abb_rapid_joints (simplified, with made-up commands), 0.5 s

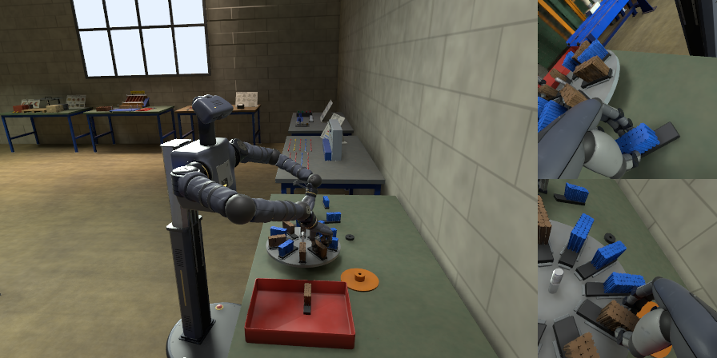R joints 90 32 -110 99 -114 36 -148, 547 -37 907, 0 0 -100, 67 74 0, 18, tips 15 31 124, 24 64 125, 6 64 125, -10 40 64, -21 39 58. L joints 41 67 -60 100 107 -70 -84, 402 290 846, 0 0 -100, 23 97 0, 21, tips 15 -28 124, 24 -63 126, 6 -64 125, -10 -40 66, -21 -39 59. Torso joints 718. Base. Camera 761 -1270 1645, -31 89 -33, 95 32 -3
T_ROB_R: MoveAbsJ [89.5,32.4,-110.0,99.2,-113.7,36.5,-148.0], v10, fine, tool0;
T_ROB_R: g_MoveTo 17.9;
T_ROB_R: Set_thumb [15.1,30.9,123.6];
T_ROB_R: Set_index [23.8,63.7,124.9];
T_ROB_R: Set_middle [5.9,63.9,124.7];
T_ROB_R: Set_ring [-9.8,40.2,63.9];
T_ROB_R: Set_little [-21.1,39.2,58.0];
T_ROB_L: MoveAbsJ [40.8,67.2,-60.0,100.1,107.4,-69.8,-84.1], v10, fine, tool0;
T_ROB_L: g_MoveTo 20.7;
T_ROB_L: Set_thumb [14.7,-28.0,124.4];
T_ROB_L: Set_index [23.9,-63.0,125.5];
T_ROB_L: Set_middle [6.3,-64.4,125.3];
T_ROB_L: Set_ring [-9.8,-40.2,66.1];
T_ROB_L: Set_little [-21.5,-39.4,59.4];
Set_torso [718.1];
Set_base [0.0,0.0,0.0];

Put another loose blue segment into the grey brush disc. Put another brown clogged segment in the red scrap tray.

T_ROB_R: MoveAbsJ [90.5,32.8,-109.8,99.8,-112.5,37.0,-148.6], v20, fine, tool0;
T_ROB_R: g_MoveTo 2.2;
T_ROB_R: Set_thumb [19.1,65.4,107.0];
T_ROB_R: Set_index [20.6,43.7,117.9];
T_ROB_R: Set_middle [5.0,45.9,116.7];
T_ROB_R: Set_ring [-9.7,40.1,58.2];
T_ROB_R: Set_little [-20.6,39.1,53.5];
T_ROB_L: MoveAbsJ [41.6,68.0,-59.3,101.4,107.9,-70.8,-83.0], v30, fine, tool0;
T_ROB_L: g_MoveTo 1.8;
T_ROB_L: Set_thumb [19.0,-66.3,106.7];
T_ROB_L: Set_index [21.0,-43.6,117.2];
T_ROB_L: Set_middle [5.0,-43.8,116.0];
T_ROB_L: Set_ring [-9.8,-40.2,61.0];
T_ROB_L: Set_little [-20.0,-39.5,54.8];
